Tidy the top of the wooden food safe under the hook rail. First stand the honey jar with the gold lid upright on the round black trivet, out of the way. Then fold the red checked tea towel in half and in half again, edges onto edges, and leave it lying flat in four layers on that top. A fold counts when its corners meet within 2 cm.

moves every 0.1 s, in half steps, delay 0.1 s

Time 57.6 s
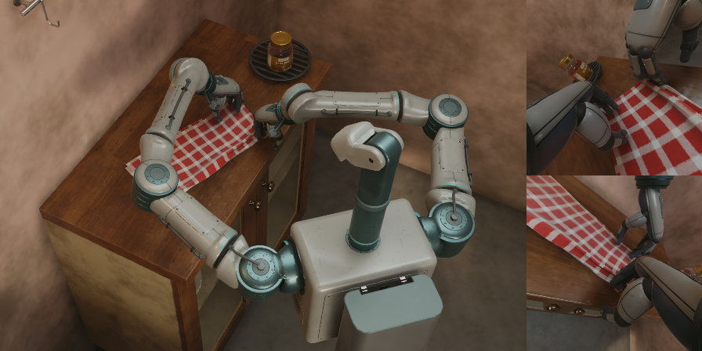C551 R509857565504600495432507573040t515520622i521575623m504575623r488576619l473577607e611813545 L483856587499600500424499435040t515480622i521425623m504425623r487425619l472423607e448808489

L500512500
L500510500
hold
hold
L500504500
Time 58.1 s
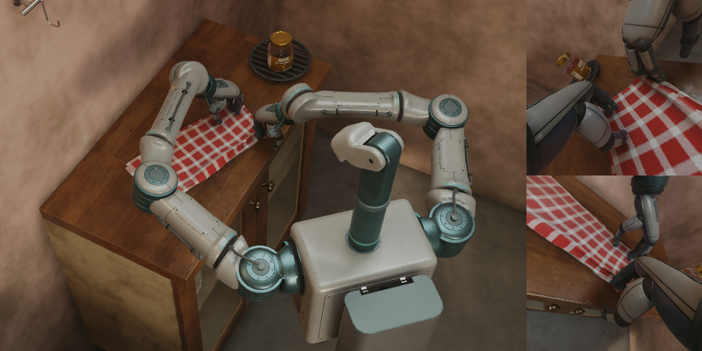C551 R509857565504600495432507573040t515520622i521575623m504575623r488576619l473577607e611813545 L483858587499600500424500435040t515480622i521425623m504425623r487425619l472423607e448808489

Lt501499499
hold
R501500498
R503500495
R506502494
R506502494
R506500494 Lm500499500
R506500494 Lt500500501
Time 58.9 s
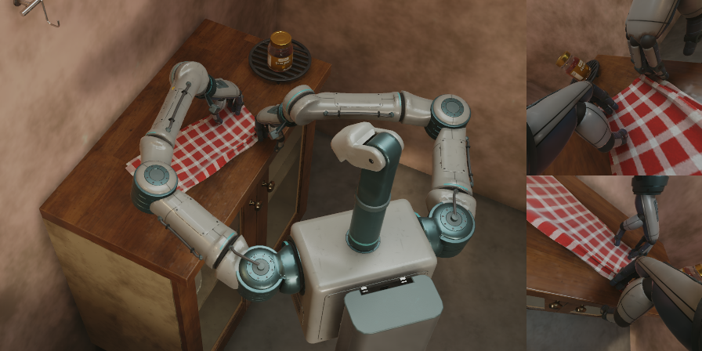C551 R510858563504600495432507573040t515520622i521575623m504576623r488576619l473577607e612813545 L483858587500600500424500435040t515480621i521425623m504425623r487425619l472423607e448809489

R507500492
R505500491
R503500495
R504502498
Lt501500500
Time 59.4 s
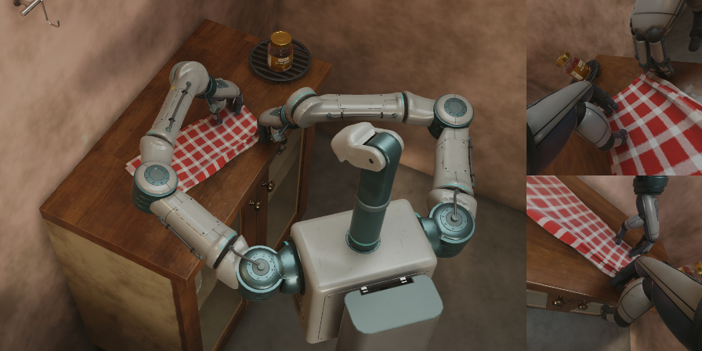C551 R511857561504600495432507573040t515520622i521575623m504576623r488576619l473577607e614812544 L483858587499600500424500435040t515480622i521425623m504425623r487425619l472423607e448808489

hold
R500500500
hold
R500498500500498500500 L500502500
R501486498500492500500 L499492502t501501500m500500501
R504472498500488500500 L498480503
R504464498500484500500e510500499 L498472503
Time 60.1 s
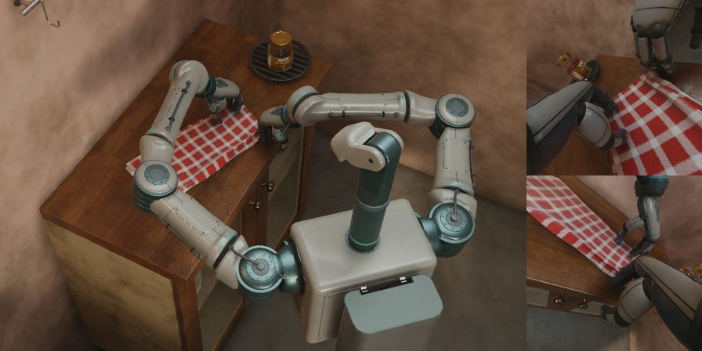C551 R512855561504600495429507571040t515520622i521575623m504576623r488576619l473577607e615812544 L482857587499600500424499435040t516480622i521425623m504424623r487425619l472423607e448808489

R503466495500480500500 L498472503501498498500t499500500
R502476497499476502500 L496480502m500500499
R499486497501476503500 L494490499
R496494495502474501500 L490494497
R491494492500472500500 L489494496
